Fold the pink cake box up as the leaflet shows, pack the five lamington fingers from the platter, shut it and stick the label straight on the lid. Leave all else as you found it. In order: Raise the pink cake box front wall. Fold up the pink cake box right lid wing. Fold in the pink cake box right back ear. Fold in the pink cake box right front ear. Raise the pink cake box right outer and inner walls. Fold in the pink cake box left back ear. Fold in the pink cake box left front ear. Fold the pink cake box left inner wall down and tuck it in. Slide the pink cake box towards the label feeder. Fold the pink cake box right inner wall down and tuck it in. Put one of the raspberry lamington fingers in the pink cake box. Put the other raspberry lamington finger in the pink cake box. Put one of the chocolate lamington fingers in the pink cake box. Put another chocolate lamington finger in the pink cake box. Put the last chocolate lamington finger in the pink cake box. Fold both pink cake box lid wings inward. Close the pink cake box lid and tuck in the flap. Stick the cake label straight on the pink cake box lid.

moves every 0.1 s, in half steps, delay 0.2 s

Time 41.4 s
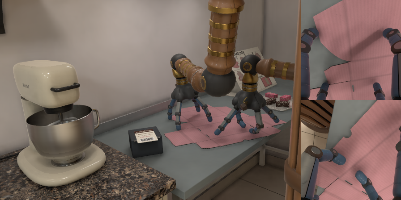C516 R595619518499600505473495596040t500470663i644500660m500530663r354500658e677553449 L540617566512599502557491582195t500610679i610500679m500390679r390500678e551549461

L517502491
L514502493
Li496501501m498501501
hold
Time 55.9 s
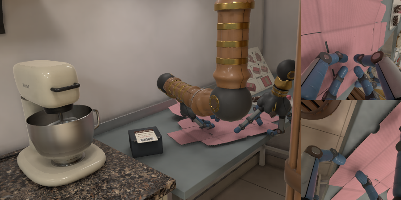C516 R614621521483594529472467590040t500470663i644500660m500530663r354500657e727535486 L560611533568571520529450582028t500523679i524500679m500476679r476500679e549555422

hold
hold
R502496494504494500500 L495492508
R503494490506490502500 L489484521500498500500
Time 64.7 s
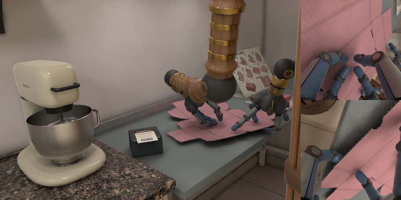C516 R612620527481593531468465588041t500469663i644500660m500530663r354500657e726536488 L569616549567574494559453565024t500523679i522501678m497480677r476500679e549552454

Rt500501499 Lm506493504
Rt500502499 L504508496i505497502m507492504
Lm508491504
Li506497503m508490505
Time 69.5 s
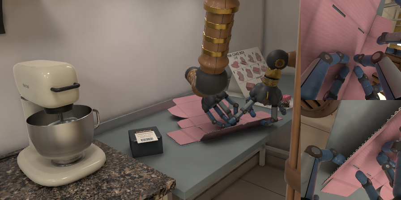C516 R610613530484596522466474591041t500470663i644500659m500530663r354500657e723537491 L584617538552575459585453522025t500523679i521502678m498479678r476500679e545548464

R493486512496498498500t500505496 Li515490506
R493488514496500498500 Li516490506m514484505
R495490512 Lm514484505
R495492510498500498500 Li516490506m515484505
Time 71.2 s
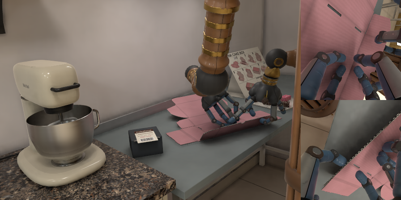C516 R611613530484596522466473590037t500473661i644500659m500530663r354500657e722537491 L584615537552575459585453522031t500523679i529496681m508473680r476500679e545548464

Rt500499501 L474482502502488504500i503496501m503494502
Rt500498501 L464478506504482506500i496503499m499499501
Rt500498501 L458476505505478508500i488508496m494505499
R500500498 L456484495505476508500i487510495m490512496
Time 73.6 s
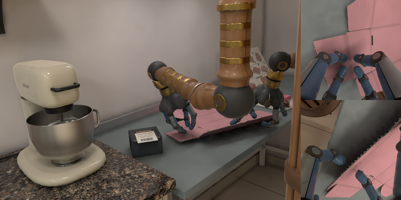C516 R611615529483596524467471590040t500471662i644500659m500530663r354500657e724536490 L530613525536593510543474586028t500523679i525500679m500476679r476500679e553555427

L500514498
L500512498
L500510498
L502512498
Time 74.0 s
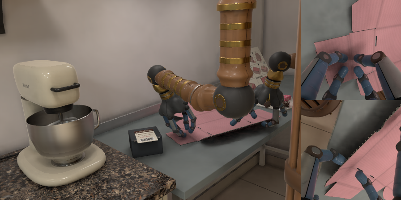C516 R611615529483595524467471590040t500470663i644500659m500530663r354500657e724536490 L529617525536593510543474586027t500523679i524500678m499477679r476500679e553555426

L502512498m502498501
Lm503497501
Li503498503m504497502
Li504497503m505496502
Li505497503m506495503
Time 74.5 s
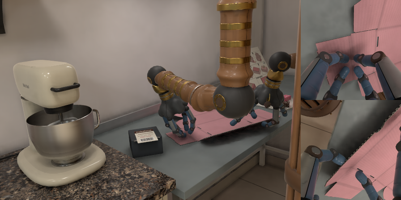C516 R611615529483595524467471590040t500470663i644500659m500530663r354500657e724536490 L529618525535593510544474586025t500523679i520502677m497479677r476500679e553555427

R496498498 L506510496i506497504
R490498497 L504514496i507497504m507495503
R484498497500498500500 L504516498i508496504m507494503
R478498497 Lm508493504
R472498498500498500500t500500501e476514508 Li510496505
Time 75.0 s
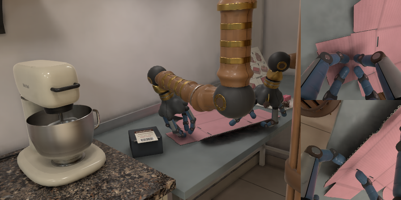C516 R610615528483595524466471590040t500470663i644500659m500530663r354500657e723537490 L529618525535593510544474586025t500523679i520502677m497479677r476500679e553555426

R468498496500498498500 Li510495505m509492504
R468498494 Li511495505
R465496492500500498500t500501499 Li512495505m510491505
R465494492500500498500 Li513495505m510491505
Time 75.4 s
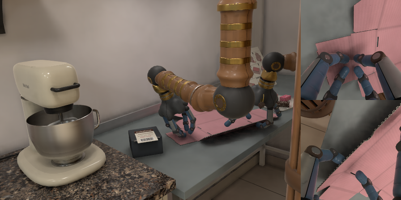C516 R604615528483596524465472589041t500469664i644500659m500530663r354500657e718540491 L529618525535593510544474586025t500523679i520501677m498479677r476500679e553555427

R465492492498500496500e457524479 Li513494506m511490505
R468490496498500496500t500501499e452526469 Li514494506
R468486502498500496500 Lm511489505
R470484506496500494500 Li514494506
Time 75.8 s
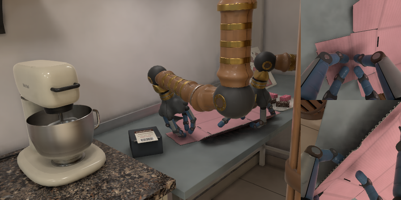C516 R597614527485596523464473589041t500470664i644500659m500530663r354500657e710544488 L529617525535593510544474586025t500523679i521501678m499479678r476500679e553555427

R477482516496500494500 Li515494506m511488505
R483482523496500496500t500502498
R486486529496500496500 Lm512487506
R484490531498500494500t500503498 Li516493507
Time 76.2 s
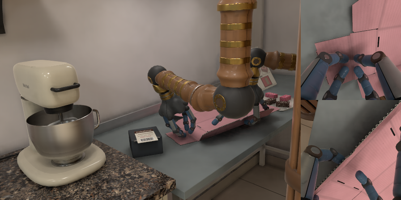C516 R591610529488597520463477590042t500469664i644500659m500530663r354500657e700549485 L529617525535593510544474586025t500523679i522501678m499478678r476500679e553555427

R484494531498500494500
R482496531496502496500t500504499 Lm511486506
R484500531496502496500 L502520494500500498500i515494506m510485505
R484502529498500496500t500505498 Li515494506
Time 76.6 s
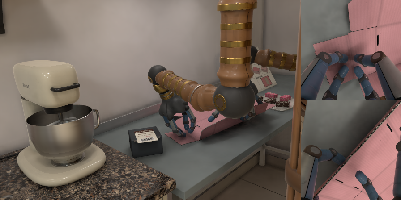C516 R589609535492598517462481590042t500469663i644500659m500530663r354500657e690551483 L529617526535593511544474586025t500523679i523500678m501479678r476500679e553555427

R484506527498500498500e460508495 Li515494506m509484505
R485508523498502498500 Lm507484506
R487508517498502498500t500505498 Lm506484506
R491506513 Lm505483506
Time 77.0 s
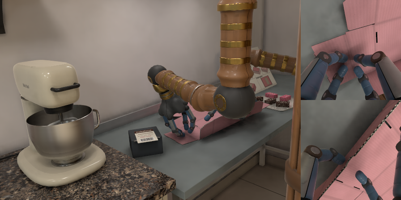C516 R586610541494599513461485591042t500469663i644500659m500530663r354500657e681553481 L529617526535593511544473586025t500523679i524500679m503478678r476500679e553555427

Rt500506498
Rt500506497 Lm504483506
Lm503482506
hold
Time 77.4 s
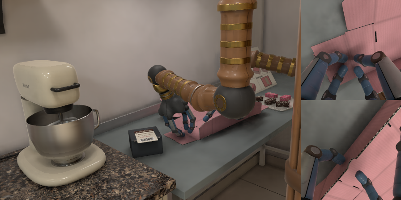C516 R586611543495599512461487591042t500469663i644500659m500530663r354501657e676554480 L529617526535593512544473586026t500523679i524500679m503478678r476500679e553555426

R496500500t500507497r500499501 Lm502482506
R500500496502498502500r500498501 Lm501482507
R503502492502494504500 Lm501481507
R511502487502490506500r500498500 Lm500481507
R517502489503488508500t500505497r500499500
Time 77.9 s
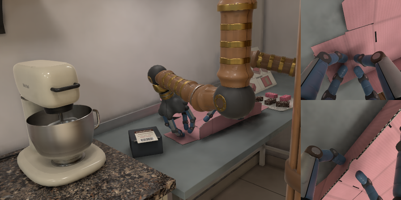C516 R586611543494599512459486590040t500471663i644500659m500530663r354500657e678554480 L529617526535593512544473586026t500523679i524500679m503478678r476500679e553555426

R523504490503488508500e563484520 Li515495507m499480507
R530506494503490508500t500503498r501501501
R534506498506494508500t500501498r500501500 Lm498480508
R538506502510500507500t500500499
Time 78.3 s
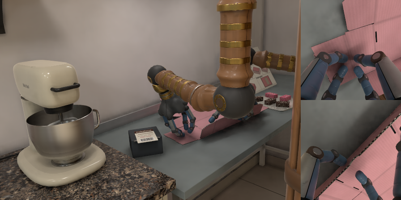C516 R589612540488598514452482586037t500474662i644500659m500530663r354499658e689552484 L528617526535593512544473586026t500523679i523500679m502477678r476500679e553555426

R540506503513500509500 Lm498479508
R542506503513500509500t500499500e575472507
R540508501513500509500 Li517495506
R536508502513500509500t500498501 Lm497479507
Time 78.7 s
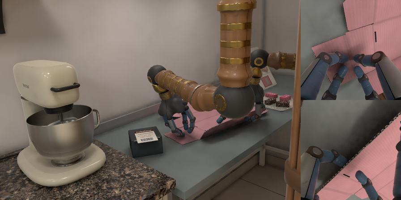C516 R597614541482596522452472583037t500473661i644500659m500530663r354500658e704547485 L528617526535593512544473586026t500523679i523500679m502477678r476500679e553555426

R532508502515502509500 Li517496506m497478507
R528510502512502507500t500498501 Lm496478508
R520508501510500505500
R514504499506500504500t500499501e524484500 Lm496478508
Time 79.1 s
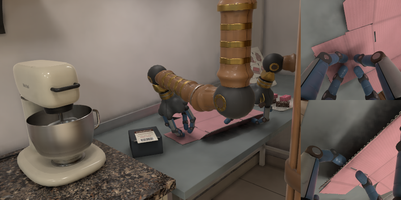C516 R605615542476592532455461580039t500471662i644500659m500530663r354500658e718541484 L528617526535593511544473586027t500523679i523500679m502477678r476500679e553555426

Li517496506m495478508
hold
R498500498
Lm495477508
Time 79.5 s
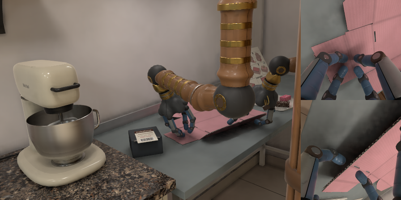C516 R608616543474590535456457579040t500470663i644500659m500530663r354500658e723538484 L528617526535593511544473586027t500523679i523500679m501477678r476500679e553555427

R500500498 L507516490m494477508
L507500490
R500500498502500500500 L505484492
L504472498500500494500
L509468511501504490500i505499502m501493502
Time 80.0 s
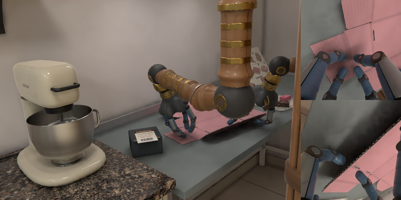C516 R608617543474590535456457579040t500470663i644500659m500530663r354500658e723538484 L529615526535593511544474586036t500523679i531498682m496467683r476500679e553555426

L524470535501506484500i490503496m503513496
L539480552503508480500i486504495m504519494
L544488557503512480500i486503495m503518494
L546492555503514482500m502510496
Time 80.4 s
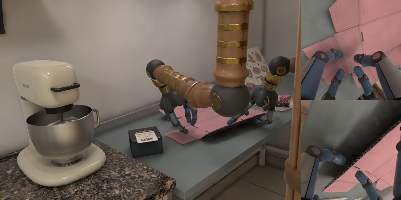C516 R608616543474590536456456579040t500470663i644500659m500530663r354500658e723538484 L534609531543590510544469584042t500523679i534498683m497462684r476500679e551555430

L543498549505516482500
L539504544505518484500
L534508536505518486500
L530512530503516488500
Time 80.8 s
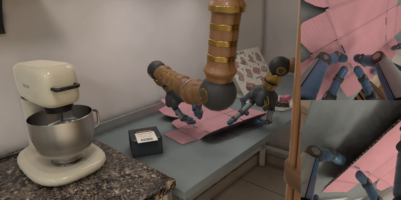C516 R608616543474590535456456579040t500470663i644500659m500530663r354500658e723538484 L544608543556582506549461578028t500523679i524499679m500476679r476500679e545554441

L525512520503512490500
L519514513504508494500
L510524505
L506528504
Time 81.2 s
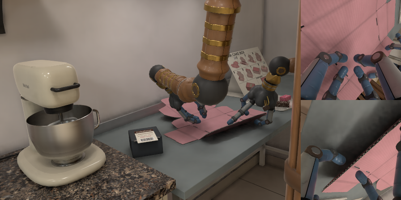C516 R608617543474590535456456579040t500470663i644500659m500530663r354500658e723538484 L550611549564577501554455572028t500523679i524499679m500476679r476500679e542552450

L504524500
L502518498
L500514498
L500514496
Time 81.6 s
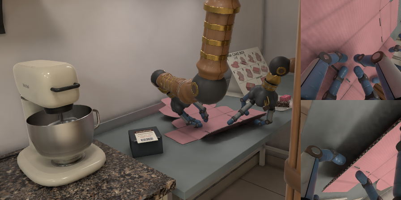C516 R608616543474590535456456579040t500470663i644500659m500530663r354500658e723538483 L552616550564577500554455571028t500523679i523500679m500476679r476500679e541552452

L502512496i503499501m503498501
Li505498502
Li506497502m505496502
L504508496500500498500i507496503m506495503
Li508495503m507494503
Li508495504m508493503
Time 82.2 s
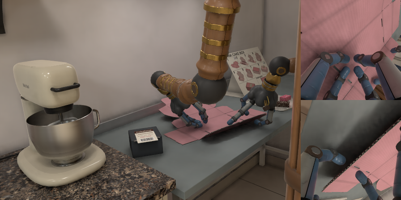C516 R608617543474590535456456579040t500470663i644500659m500530663r354500658e723538484 L551617550564577501554455571024t500523679i520503677m496480677r476500679e541552452

R500498500 Li509494504
R498494502496500496500 Li509494504m509492504
R498490506494500492500 L504510496i510494504m509492504
R497488510491500491500 Li510494505m509491504
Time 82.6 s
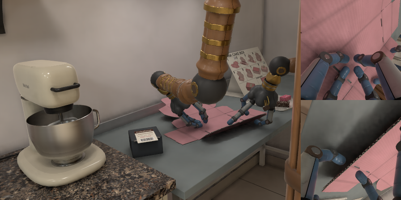C516 R608616543474590535456457579040t500470663i644500659m500530663r354500658e723538484 L551617550564577501554454571025t500523679i521502677m497479677r476500679e541552452

R497488510489498489500 Li511493505m510491504
R495488514487498487500 Lm510490504
R495486518487500485500 Li512493505m511490504
R493484520487500487500 Li512493505
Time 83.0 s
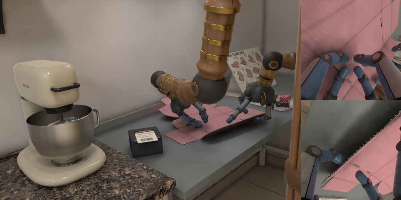C516 R608614545481594528452466581041t500470663i644500659m500530663r354500658e718540486 L551617550564577501554454571025t500523679i521501677m498479678r476500679e541552452

R489486521485500489500e445522514 Li513493505m512489504
R485486523485500491500t500502499 Lm512489505
R484486525487500491500t500502498e419532487 Li514493506m512488505
R484488525487502491500t500503498e406534474
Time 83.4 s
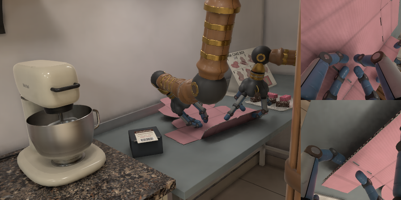C516 R606612549489598517450480584042t500469664i644500659m500530663r354500657e708545489 L552617550564577501554454571025t500523679i522501678m498478678r476500679e541552452

R484492525490502493500 L502514494i514493506
R483496523494500494500t500504497e423520485 Lm512487505
R483498523496500496500e420520475
R481498523498502496500 Li514492506m511486505
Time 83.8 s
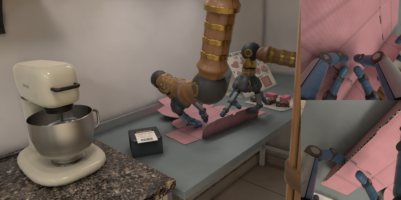C516 R603610555494600508449490585042t500469664i644500659m500530663r354500657e691551486 L551616550564577502554454571025t500523679i523501678m500479678r476500679e541552452

R482500525t500504498 Li514492505
R484504525504500500500 Li514492505m510485505
R485508523506500502500
R485512523506500502500 Lm510484505
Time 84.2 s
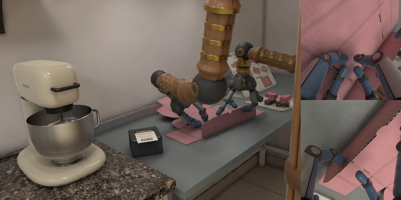C516 R600610560496600506449493586041t500470663i644500659m500530663r354500657e675554481 L551616550564577502554454571025t500523679i523501679m501479678r476500679e541552452

R487516521506502502500
R489520519508502503500 Lm509483505
R489522519508500503500t500501501 Li514491505
R493524514t500500502 Lm509482505
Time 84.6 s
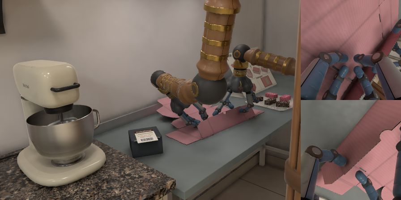C516 R597613564495599508449490586038t500472661i644500659m500530663r354500657e667555479 L551616550564577502554454571025t500523679i523501679m501479678r476500679e541552452

R495522510504500502500t500499503i502500498 Li515491505
R495522510t500497504 Lm508482505
R495522508 Lm507482506
Rt500495507i503499497
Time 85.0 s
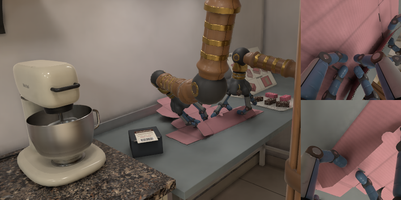C516 R596616566493599511449487585036t500474658i644501659m500530663r354500657e665555478 L551616550564577502554454571026t500523679i524500679m502477678r476500679e541552452

Lm506482506
Rt500494509 Li513492505m505482507
R496516506t500493510
Rt500492511i504499496 Lm505481507
Rt500492512 Lm504481507
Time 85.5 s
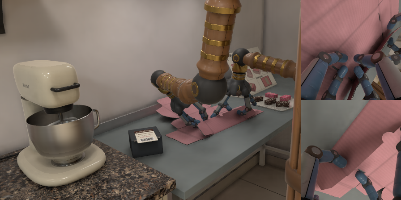C516 R596616567493599510449487585037t500474657i645500659m500530663r354500657e664555477 L551616550564577502554454571026t500523679i524500679m502477678r476500679e541552452

Rt500491513
Rt500490514i504499495 Lm503481507
Rt500489514 Lm503480507
Rt500488514i505499494
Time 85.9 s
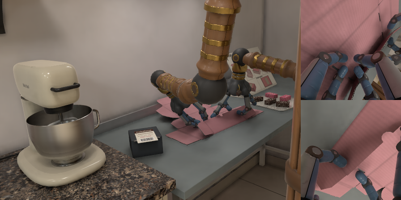C516 R596616567493599510449487585037t500474658i645500659m500530663r354500657e663555477 L551616550564577502554454570026t500523679i524500679m502477678r476500679e541552452

Rt500486514i505499494 Lm502480508
Rt500485514i505499494
Ri506499493
Rt500484514i507499492 Lm502479507
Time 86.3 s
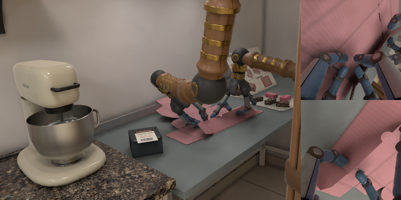C516 R596616567493599510449488585036t500474660i644500659m500530663r354500657e663555477 L551616550564577502554454570026t500523679i524500679m502477678r476500679e541552452

Rt500483514i508499491 Lm501479507
Rt500482514i509499489 Li513491504m501478507
Ri510499488
Rt500482513i509500489
